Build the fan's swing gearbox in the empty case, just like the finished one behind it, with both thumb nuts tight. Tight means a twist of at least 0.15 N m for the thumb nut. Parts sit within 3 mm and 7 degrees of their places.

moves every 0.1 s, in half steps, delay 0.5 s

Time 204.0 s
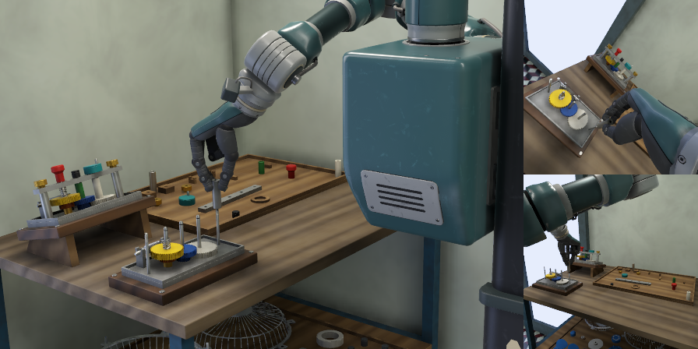C516 R475597583500600501413499549005t515535624i524554626m506555625r490542557l478542552e553524628

R500510497
R500510497
R500510497
R500512497
R500512497
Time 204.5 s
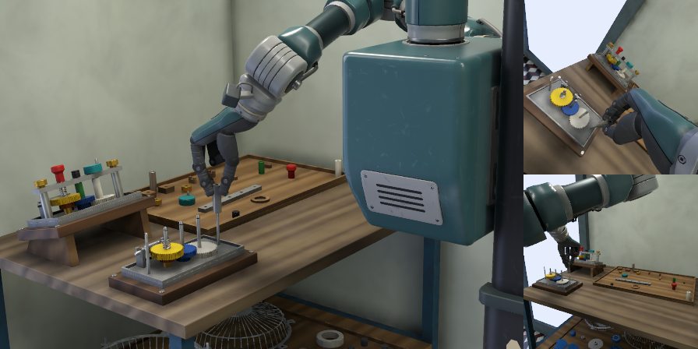C516 R476599583500600501413500549005t515535624i524554626m506555625r490542557l478542552e552525628

R501512499
R500512497
R500510497
R500510497
R500510497
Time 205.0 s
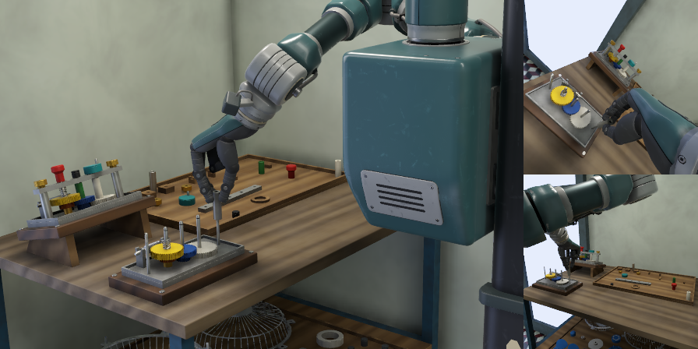C516 R475602583500600501413499549005t515535624i524554626m506555625r490542557l478542552e551527628

R500510497
R500510497
R503510497
R503510497
R501510499
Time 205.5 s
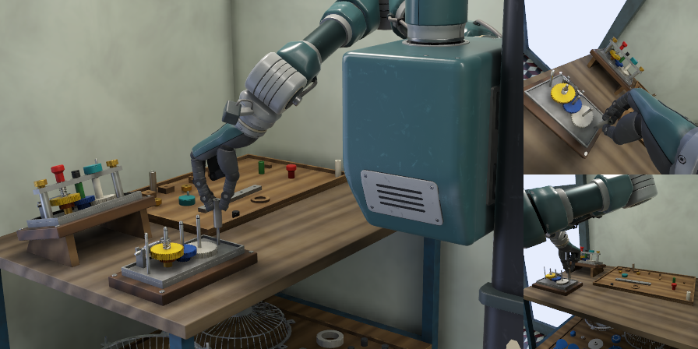C516 R475605583500600501413500549005t515535624i524554626m506555625r490542557l478542552e550529629

R500512497t501507498i499496498
R500510497
R500510497
R500510497
R500508497
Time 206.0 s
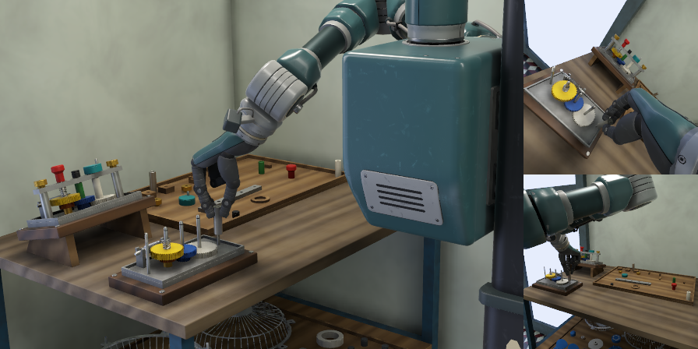C516 R476608583500600501413499549005t515535624i524554626m506555625r490542557l478542552e550531629

R501506499
R500506497
R500504497
hold
hold
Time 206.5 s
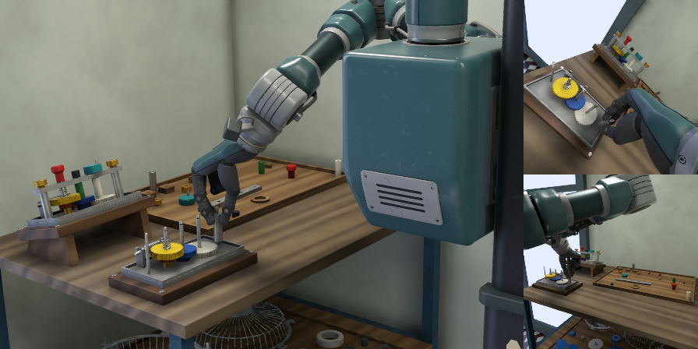C516 R475611583500600501413499549005t515535624i524554625m506555625r490542557l478542552e549533629

Rt501505499i499497499
Rt500502500i500499500m500499500
R500500497t500499500i500501500m500501500
Rt500499500i500501500m500502500
Rt500498500i500502500m500502500
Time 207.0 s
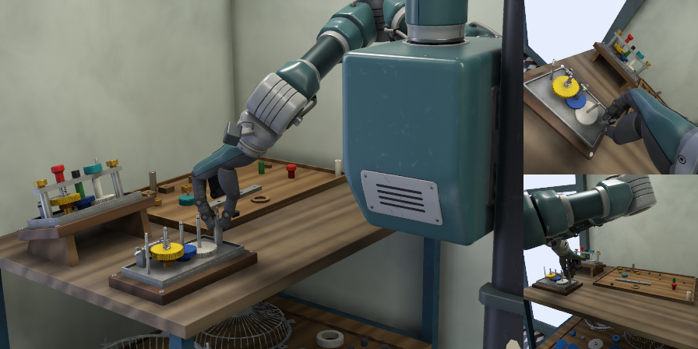C516 R475612583500600501413499549005t515535624i524554625m506555625r490542557l478542552e548534629

Rt500498500i500503500m500503500
Rt500495500i500507500m500507500r500499501l500499501
Rt500492500i500511500m500510500r500500502l501498503
Rt500495500r500498506l500499503
Rr500499506l501498503
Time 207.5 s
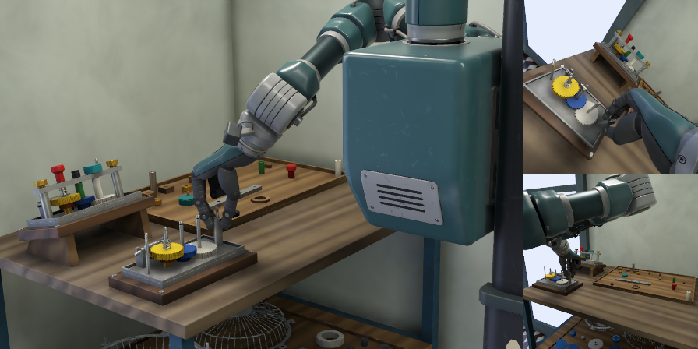C516 R475612583500600501413499549008t515533624i524555626m506556626r490542557l478542552e548534629

Rm501502500r500500504l500499505
Rr500500502
R501498499r500500502e501492499
R501490499
R501480499r500500502l501500501
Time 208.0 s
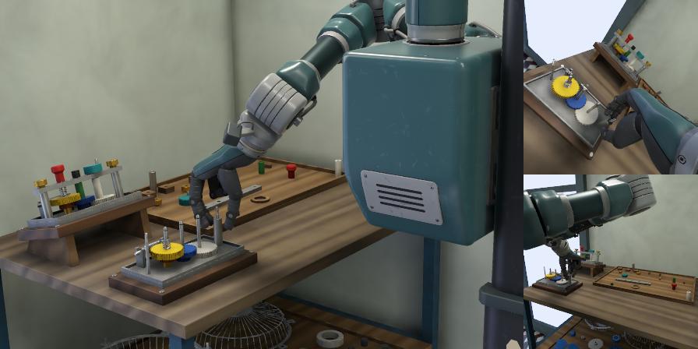C516 R475612583500600501413499549025t515526625i524566626m506566626r490541561l478540555e548534629

R501470499
R500464497
R498458496
R497460495
R498472496
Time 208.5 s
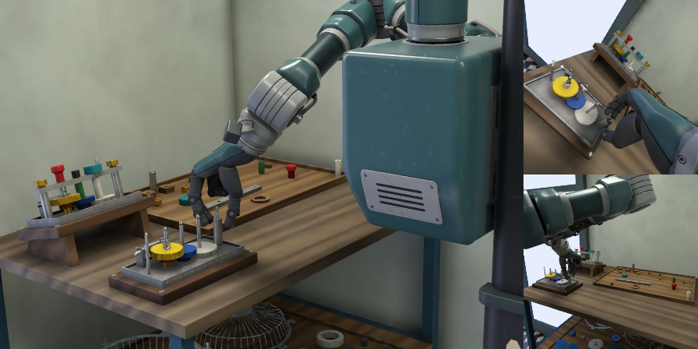C516 R476611583500600501413499549026t515526624i524567626m507568626r490540565l478539559e548533629

hold
hold
hold
R502492513t500501500m500499500
R506486532
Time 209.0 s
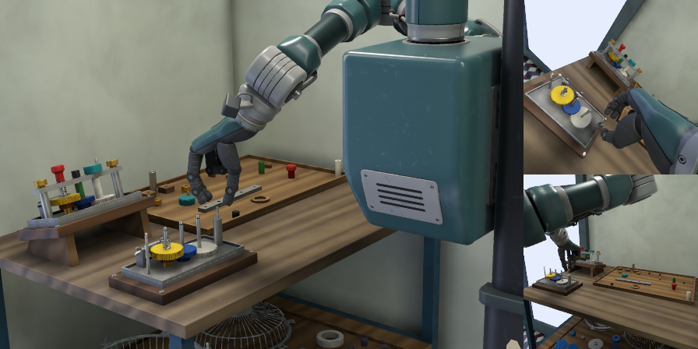C516 R475601583500600501413499549026t515526624i524567626m507568626r490540566l479539560e551527628

R510488555500506500500
R514492571500512500500
R515494583500516500500
R517496587500516500500e563508508
R517496587501516501500
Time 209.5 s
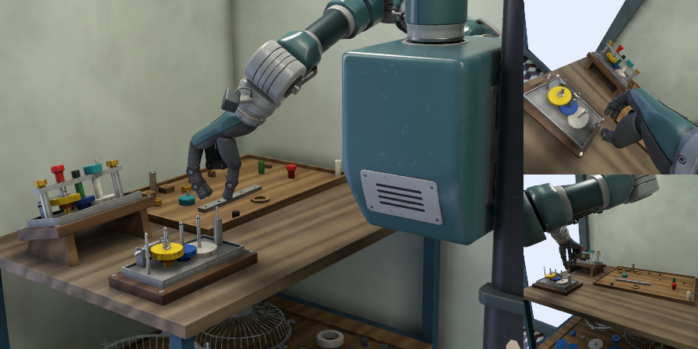C516 R475600585500600501413499549026t515527624i524567626m507567626r490540566l479539560e553526629

R517496587501518501500
R512500589501518499500
R510504589501518499500
R508506587500518500500
R512508586501516501500
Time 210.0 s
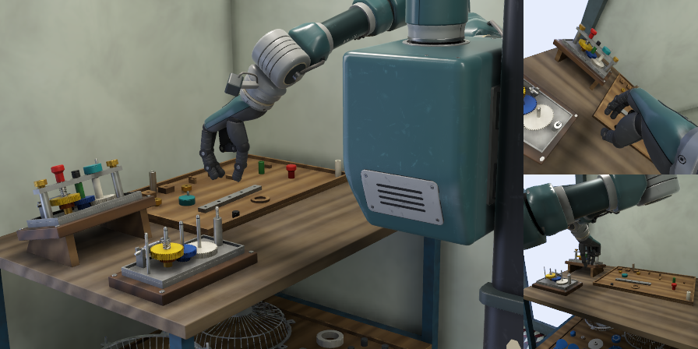C516 R480598607500600500419500559025t515527624i524567626m507567626r490540566l479539560e569528632

R515510586501516501500e521510500
R515510586500518500500
R514506587501518499500
R514508587501518499500
R512508586501516501500
